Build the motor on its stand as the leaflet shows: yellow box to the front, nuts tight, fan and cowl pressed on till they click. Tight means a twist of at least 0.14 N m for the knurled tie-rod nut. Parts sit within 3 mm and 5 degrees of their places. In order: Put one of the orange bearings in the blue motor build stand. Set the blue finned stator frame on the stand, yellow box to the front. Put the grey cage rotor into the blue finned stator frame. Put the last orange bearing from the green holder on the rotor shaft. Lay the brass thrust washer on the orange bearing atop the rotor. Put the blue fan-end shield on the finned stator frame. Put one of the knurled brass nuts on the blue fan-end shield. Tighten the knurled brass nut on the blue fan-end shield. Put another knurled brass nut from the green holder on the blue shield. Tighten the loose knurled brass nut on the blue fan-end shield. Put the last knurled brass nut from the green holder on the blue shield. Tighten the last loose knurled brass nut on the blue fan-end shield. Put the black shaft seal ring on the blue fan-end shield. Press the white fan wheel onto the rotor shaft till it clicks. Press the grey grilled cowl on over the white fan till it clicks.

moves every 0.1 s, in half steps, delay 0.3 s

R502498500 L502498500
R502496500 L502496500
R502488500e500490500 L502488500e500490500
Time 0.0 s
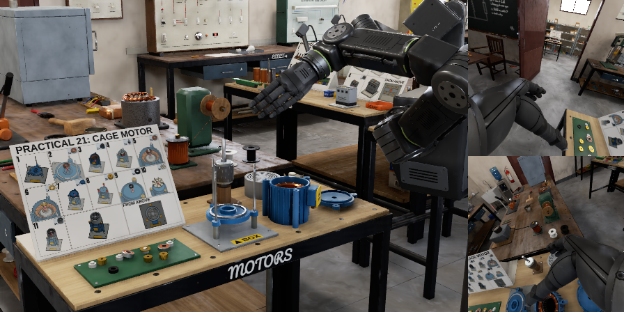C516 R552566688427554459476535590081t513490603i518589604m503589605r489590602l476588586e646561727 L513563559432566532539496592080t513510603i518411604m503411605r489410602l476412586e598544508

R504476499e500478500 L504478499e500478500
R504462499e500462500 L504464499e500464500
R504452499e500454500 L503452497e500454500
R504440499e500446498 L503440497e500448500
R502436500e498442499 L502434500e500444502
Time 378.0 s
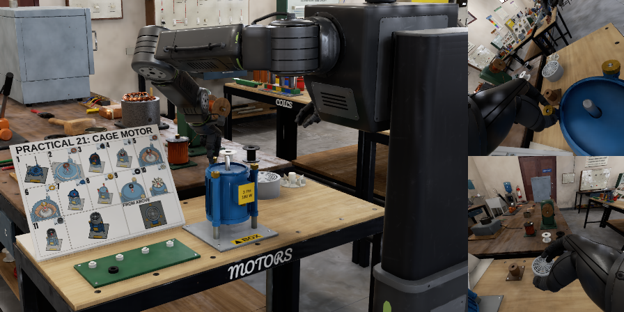C516 R550603687432571482474500597035t513515604i520563605m505563605r492534556l482533550e656555649 L484620653499600500455499411008t515475604i513448605m506462553r491465547l482465543e458542569

L501502496500530498500
hold
L499502496500506500500
hold
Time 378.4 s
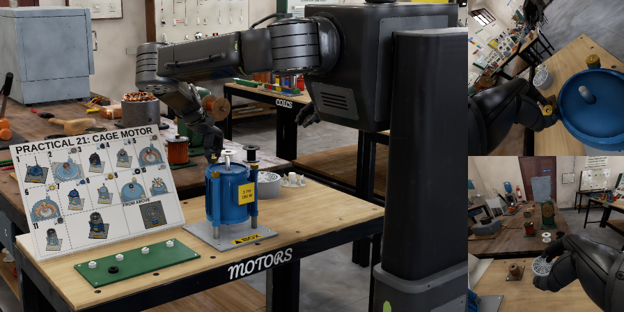C516 R550603687432571482474500597035t513515604i520563605m505563605r492534556l482533550e656555649 L485620653499600500434499425008t514475604i513448605m506462553r491464547l482465543e459549569

hold
hold
L500498498
hold
Lt498486495
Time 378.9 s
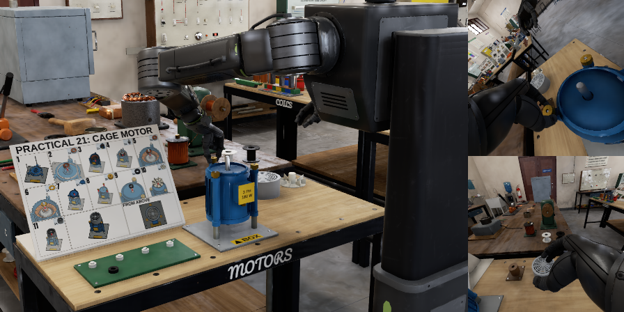C516 R550603687432571482474500597035t513515604i520563605m505563605r492534556l482533550e656555649 L485620653500600500431499428008t514475604i513448605m506462553r491464547l482465543e459549569

hold
hold
hold
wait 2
Lt500490497i502510497
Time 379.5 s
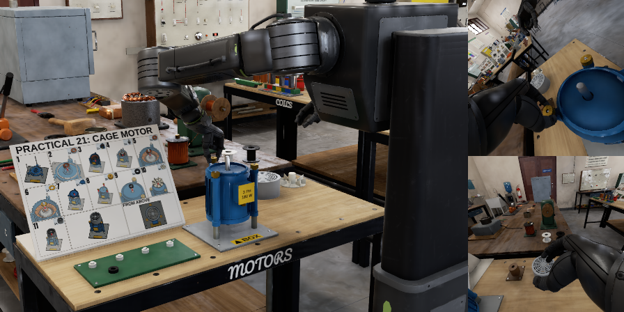C516 R550603687432571482474500597035t513515604i520563605m505563605r492534556l482533550e656555649 L485620653500600500431499428009t514476604i513447605m506462553r491464547l482465543e459549569

Lt500497499i501503499
Lt500501500i500499500
Lt500501500
Lt499502500i499498500
Lt500502500i500498500
Lt499506500i500493500m500500502r500500501l500500501
Li500493500m500501504r500502503l500501503
Lm500500505r500503504l501502505
Lm500500505r500501505
L499498496i500499500m500500505l500500503
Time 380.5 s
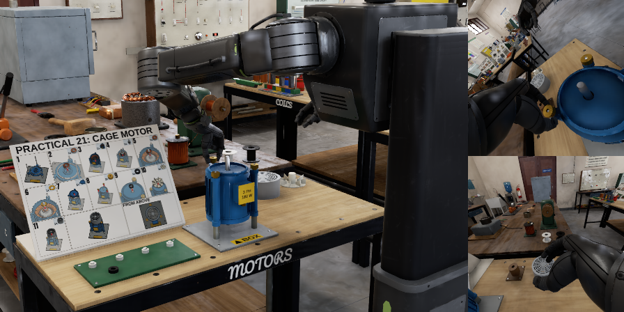C516 R550603687432571482474500597035t513515604i520563605m505563605r492534556l482533550e656555649 L484620653500600499431499428018t513482604i513440605m506463555r491465548l482466544e459549569

L493498489m500501504r500499503l500500502
L488496482r500500502
L482494477l500500501
L484492477
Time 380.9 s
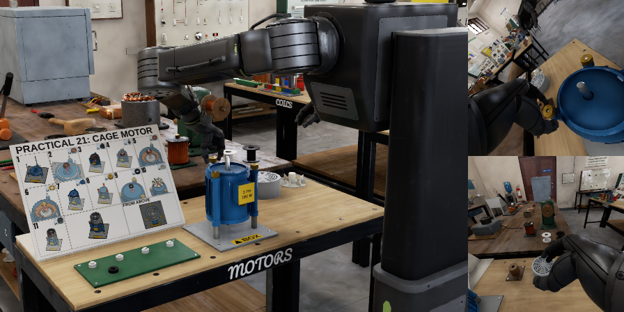C516 R550603687432571482474500597035t513515604i520563605m505563605r492534556l482533550e656555649 L484620653500600499431499428020t513484604i513438605m506463561r491466554l482467549e459549569

L489494478r500500501
L495496479
L497498478i501508499
L497498478i501511499
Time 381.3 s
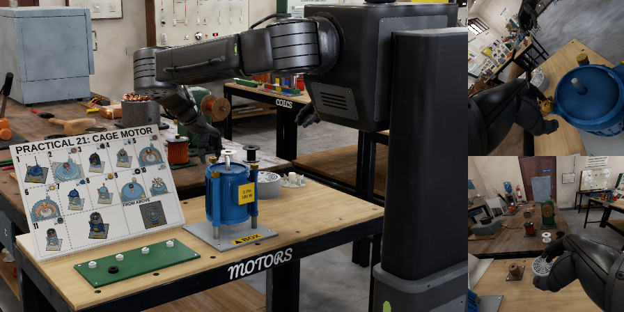C516 R550603687432571482474500597035t513515604i520563605m505563605r492534556l482533550e656555649 L482619650500600500431499428024t512484604i512431606m506464562r492466555l482467550e457548566

L495498479i501514499
L492498483i501515499
L487500489i501517499
L485500495i500517498
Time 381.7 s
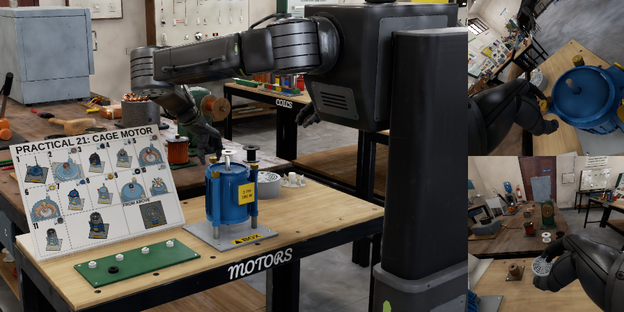C516 R550603687432571482474500597035t513515604i520563605m505563605r492534556l482533550e656555649 L482619647500600500431499428025t512484604i512429605m506464562r492466555l482467550e456548563

L484500502
L485500508
L490500511500500500500i499497500
L492498510i499492501
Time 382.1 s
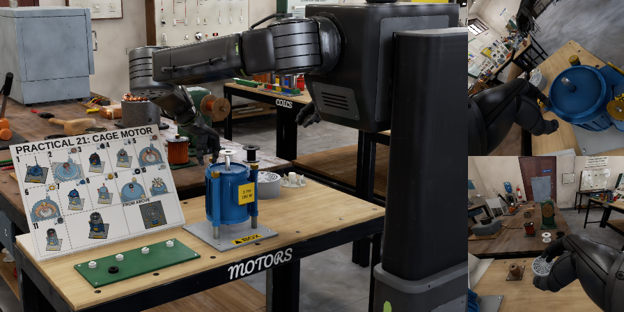C516 R550603686432571482474500597035t513515604i520563605m505563605r492534556l482533550e656555649 L480619646500600500431499428016t512484604i514446604m506464562r492466555l482467550e456548562

L495498514i499489502
L495498515i498487502
L500500518i498486502
L503500520i498484502
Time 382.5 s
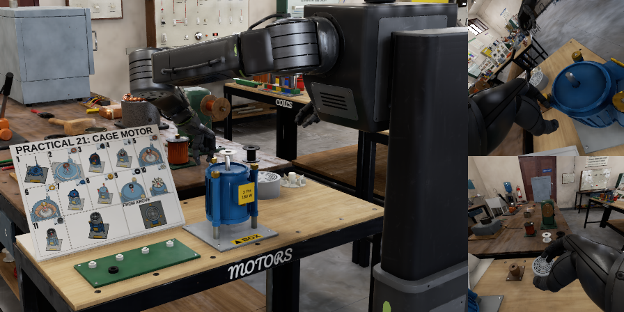C516 R550603686432571482474500597035t513515604i520563605m505563605r492534556l482533550e656555649 L478619647500600500431499428015t512484604i514448603m506464562r492466555l482467550e456549564

L508500517i498483502
L511500512i498481502
L516500507i499484501
L515500501i501492500
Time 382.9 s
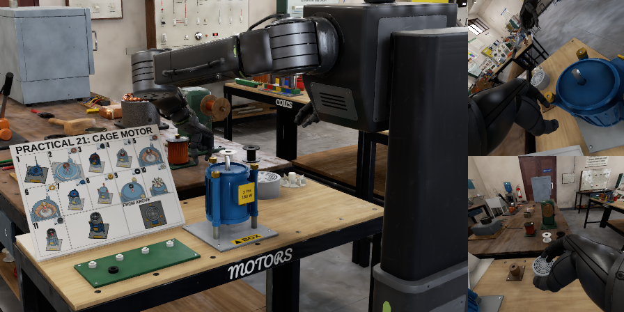C516 R549603687432571482474500597035t513515604i520563605m505563605r492534556l482533550e656555649 L477619651500600500431500428018t512484604i512442605m506464562r492466555l482467550e458550566

L511498495i501505500
L510498489i501510500
L507498486
L509500484i500506499e495490495
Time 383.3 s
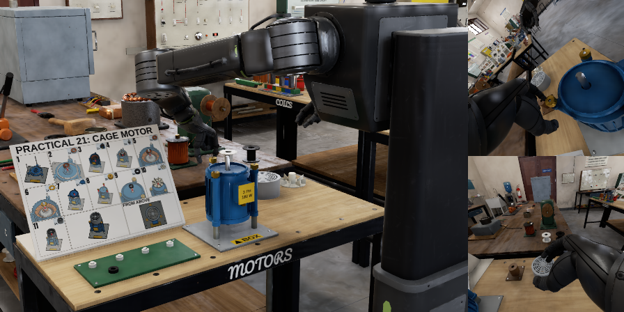C516 R550603687432571482474500597035t513515604i520563605m505563605r492534556l482533550e656555649 L480620652500600499431499428025t512484604i512428606m506464562r492466555l482467550e458550567

L508500480i501507499e494492491
L507500476i502508499
L504498474i502510499
L498498476i503512499
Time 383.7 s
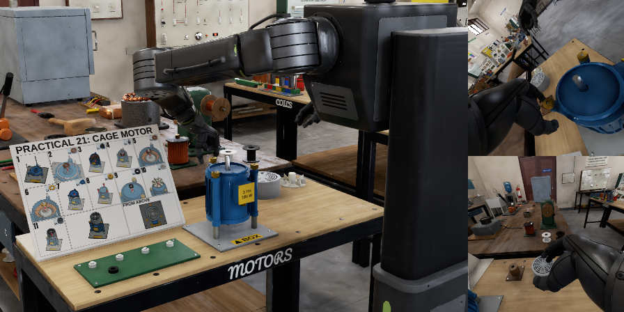C516 R550603687432571482474500597035t513515604i520563605m505563605r492534556l482533550e656555649 L481620650499600500431500428024t512484604i511431605m506464562r492466555l482467550e457548566

L495500479i502515499
L490500484i502516499
L487500489i500516498
L485500495i500513498
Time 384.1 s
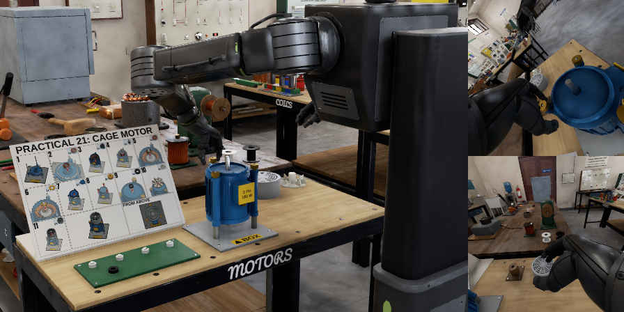C516 R550603687432571482474500597035t513515604i520563605m505563605r492534556l482533550e656555649 L482620647500600500431499428024t512484604i513431606m506464562r492466555l482467550e456548564

L486500501i499506499
L491500504i499497501
Li499492501
L498498500i499489501
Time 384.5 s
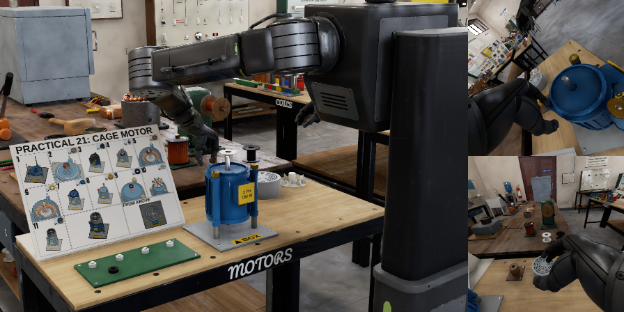C516 R550603687432571482474500597035t513515604i520563605m505563605r492534556l482533550e656555649 L480620646500600500431500428016t512484604i514447604m506464562r492466555l482467550e456548563

Li498488501
Li498487502
Li498486502
Li497486501
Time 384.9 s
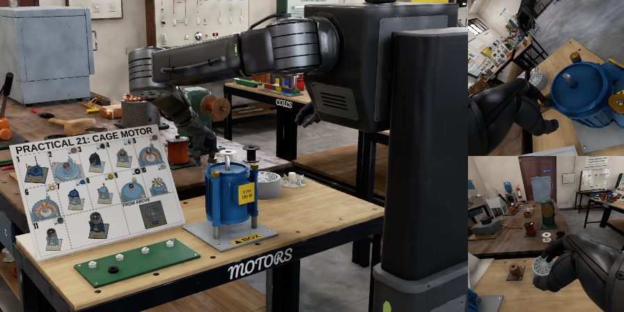C516 R550603686432571482474500597035t513515604i520563605m505563605r492534556l482533550e656555649 L479620646500600499431499428016t512484604i514445604m506464562r492466555l482467550e456549563

L502500508i497485501
L499500513i497484500
L498500517i497483500
L497500521i497481500
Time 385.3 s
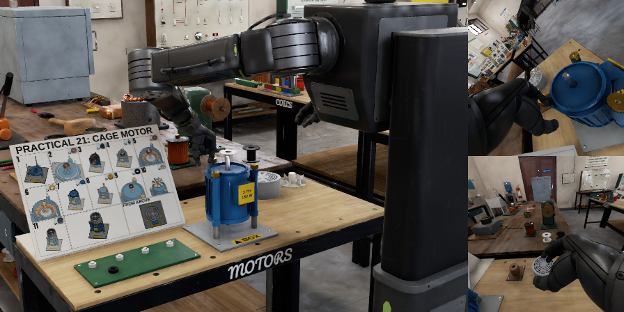C516 R550603686432571482474500597035t513515604i520563605m505563605r492534556l482533550e656555649 L479620646500600499430499428017t512484604i514444605m506464562r492466555l482467550e456549563

L501500522i497479501
L505500523i497477501
L511500520i497477500
L516502515i498477499
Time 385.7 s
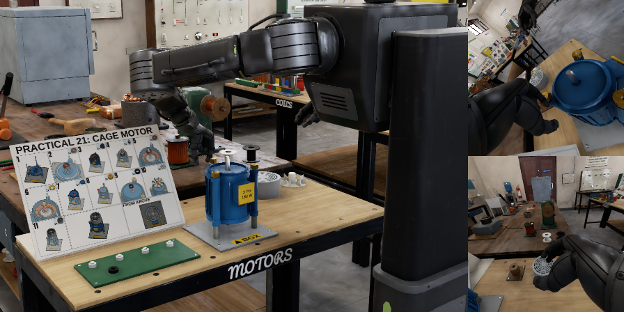C516 R549603686432571482474500597035t513515604i520563605m505563605r492534556l482533550e656555649 L477620648500600500431500428017t512484604i513444604m506464562r492466555l482467550e457549565

L514498507
L511498502i502509501
L507498496i502516501
L508500492i502514501
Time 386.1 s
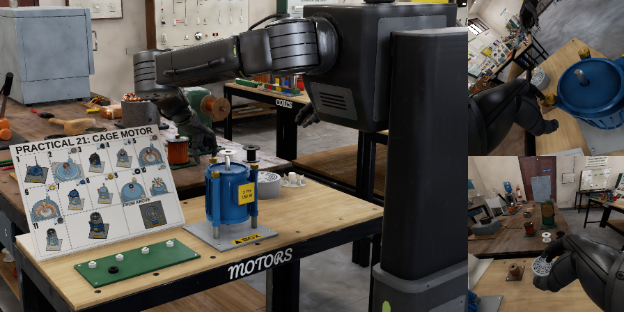C516 R550603687432571482474500597035t513515604i520563605m505563605r492534556l482533550e656555649 L479620652500600499431499428029t512484604i510420604m506464562r492466555l482467550e458550567

L507500488i501507500
L509500486i501505500
L510498481
L509498477i502507499
